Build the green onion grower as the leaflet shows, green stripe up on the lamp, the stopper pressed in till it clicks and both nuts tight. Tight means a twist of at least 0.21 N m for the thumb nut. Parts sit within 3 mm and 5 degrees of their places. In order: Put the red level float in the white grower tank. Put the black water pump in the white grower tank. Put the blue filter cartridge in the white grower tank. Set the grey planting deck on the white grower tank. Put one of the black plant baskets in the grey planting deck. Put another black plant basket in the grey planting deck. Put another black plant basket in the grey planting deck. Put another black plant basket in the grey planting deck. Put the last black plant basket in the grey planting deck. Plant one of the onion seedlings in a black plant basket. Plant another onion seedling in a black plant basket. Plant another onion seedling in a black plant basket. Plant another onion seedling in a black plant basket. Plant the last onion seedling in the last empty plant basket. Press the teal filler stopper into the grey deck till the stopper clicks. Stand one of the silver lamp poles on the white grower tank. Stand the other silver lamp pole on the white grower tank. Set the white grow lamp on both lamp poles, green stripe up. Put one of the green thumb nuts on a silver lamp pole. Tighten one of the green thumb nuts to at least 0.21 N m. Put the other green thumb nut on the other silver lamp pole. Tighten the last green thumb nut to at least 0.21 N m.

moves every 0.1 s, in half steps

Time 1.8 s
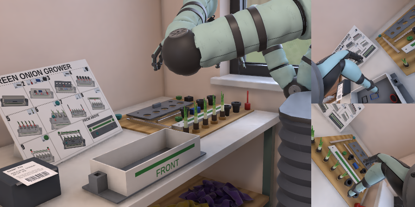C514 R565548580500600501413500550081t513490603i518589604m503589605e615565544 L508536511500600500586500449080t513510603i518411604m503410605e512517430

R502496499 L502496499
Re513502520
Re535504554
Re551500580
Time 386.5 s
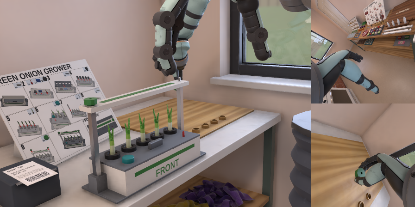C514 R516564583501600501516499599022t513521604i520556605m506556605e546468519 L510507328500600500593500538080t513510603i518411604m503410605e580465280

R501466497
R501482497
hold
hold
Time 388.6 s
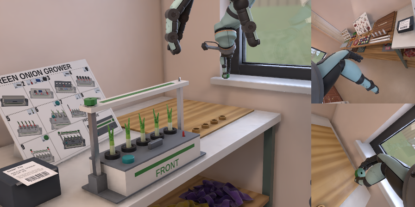C514 R565561606501600500533499594022t513521604i520556605m506556605e586465538 L514506357499600500598501521080t513510603i518411604m503410605e573465296

hold
R487490475500502500500
R478486455500504500500
R472478436500506500500
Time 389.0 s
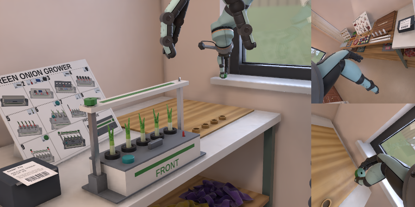C514 R561559600501600501535499594022t513521604i520556605m506556605e588463537 L513507356500600500598500521080t513510603i518411604m503410605e573465295

R463472422500508500500
R456470415500510500500
R450470411498510501500
R450472406498510501500
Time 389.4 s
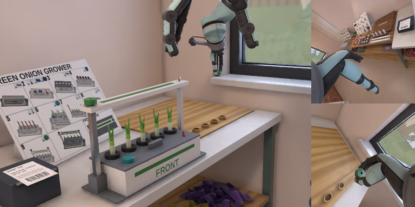C514 R552553583500600501541499591022t513521604i520556605m506556605e591459536 L513506356500600500598500521080t513510603i518411604m503410605e573465296

R452474406499510498500
R452476407499508498500
R454476407497508499500
R454476407498510501500
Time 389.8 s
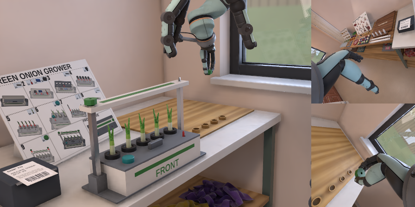C514 R540548563501600501547498588022t513521604i520556605m506557605e588459536 L513507356500600500598500521080t513510603i518411604m503410605e573465296

R452476407498510501500
R455476408497510499500
R457474408499510498500
R454472407499510498500
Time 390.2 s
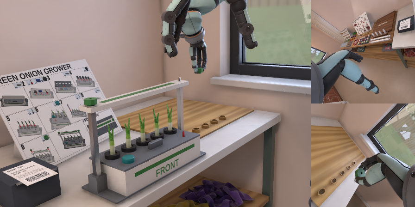C514 R530543543501600501553499585022t513522604i520556605m506557605e580463535 L513507356500600500598500521080t513510603i518411604m503410605e573465296

R452472406498510501500t502512497m499493497
R452476407498508501500e434518479
R454478411499508498500
R459480417499510498500
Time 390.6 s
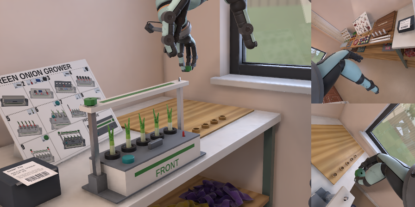C514 R519538523501600501559499581022t514521604i520556605m505556605e566467531 L513507356500600500598500521080t513510603i518411604m503410605e573465296

R467488429500508500500
R479500452498506501500
R491510475498504501500
R498508490
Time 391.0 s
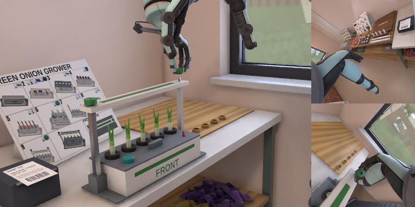C514 R513538512501600500563499577022t514521604i520556605m505556605e558469527 L513507356500600500598500521080t513510603i518411604m503410605e573465296

hold
hold
hold
R506500504
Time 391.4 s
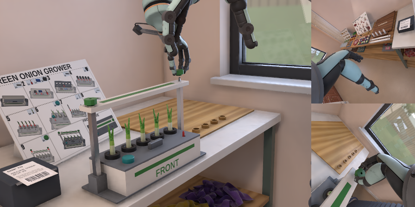C514 R513539512501600500563499577022t514521604i520556605m505556605e557470527 L513507356500600500598500521080t513510603i518411604m503410605e573465296

R506506508
R504514505t500512497m500495498
R504518500
R505510498
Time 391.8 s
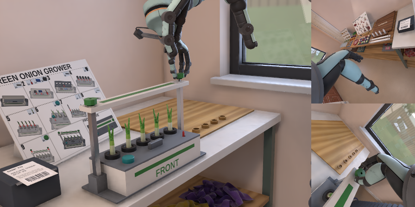C514 R513542513501600500563499577022t514521604i520556605m505556605e557471527 L513507356500600500598500521080t513510603i518411604m503410605e573465296

R504500498
hold
hold
R501498497500544500500
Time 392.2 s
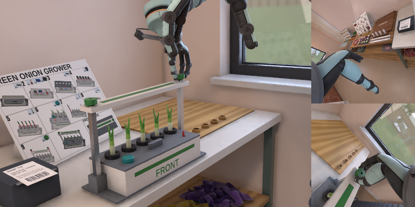C514 R513542513501600500563499577022t513521604i520555605m505556605e557471527 L513507356500600500598500521080t513510603i518411604m503410605e573465296

R499498498501588502500
R499498498501602502500
R502498499498602501500
R503498501498602501500
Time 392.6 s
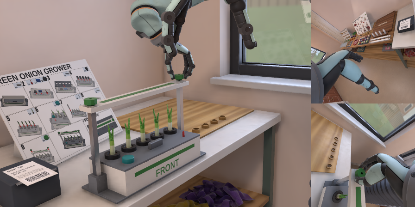C514 R513543513500600500599500516022t512522604i520555605m505557605e555476527 L513507356500600500598500521080t513510603i518411604m503410605e573465296

R503498501500604500500
R503498501500604500500
R503498501501602502500
R502498499499604503500
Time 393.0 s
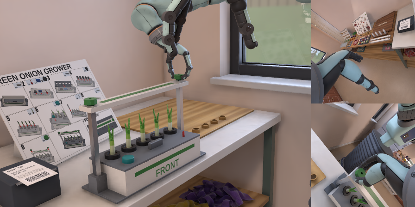C514 R514543513500600500581500441022t512522604i520555605m505557605e562480531 L513507356500600500598500521080t513510603i518411604m503410605e573465296

R502498499499604503500
R504498500498604501500
R504498500498604501500
R504498498499604503500
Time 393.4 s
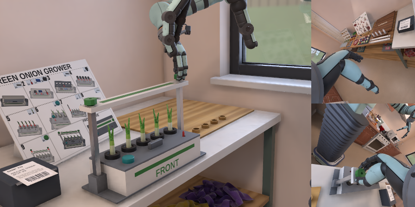C514 R514543512500600500514500401022t512522604i520555605m505557605e575473536 L513507356500600500598500521080t513510603i518411604m503410605e573465296

R504496498501596502500t501509498i500496499m500495499
R502494499501558502500t500503500i500499500m500498500
R502494499499512503500t500499500i500501500m500501500
R502494499498458501500t500499500
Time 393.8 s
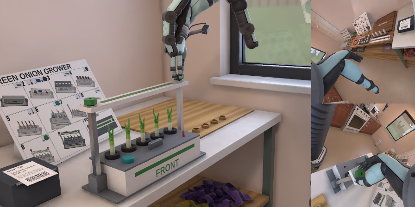C514 R514542512499600500470500404024t512520605i521556605m505557605e581463536 L513507356500600500598500521080t513510603i518411604m503410605e573465296

R502496499500418500500t500498500i500502500m500502500
R500498500500402500500t500498500i500503500m500502500
R502498499502396499500t500496500i500506500m500505500e434558483
R503496497503396501500i499505500m500504500
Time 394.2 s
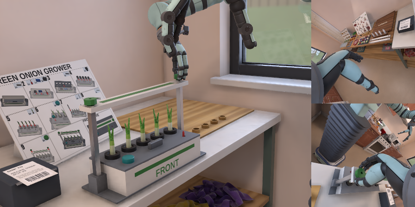C514 R514543513500600499538499408030t512518605i520560605m505560605e571477535 L513507357500600500598500521080t513510603i518411604m503410605e573465296

R502494495503396501500
R503494497502394499500
R503494497502394499500
R503496497502396499500t501500500
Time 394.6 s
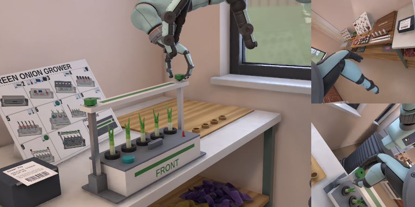C514 R514542513499600499593500463035t512516605i519563605m505563605e559479529 L513507356500600500598500521080t513510603i518411604m503410605e574465296

R503496497502394499500
R503496497502394499500
R504496498503396501500
R504496498503396501500
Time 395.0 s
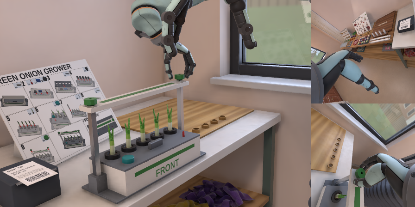C514 R513542513500600499591500541035t513516605i519563605m505563605e556475527 L513507356500600500598500521080t513510603i518411604m503410605e573465296

R504498498502402499500
R504498498502440499500
hold
R502498499500498500500
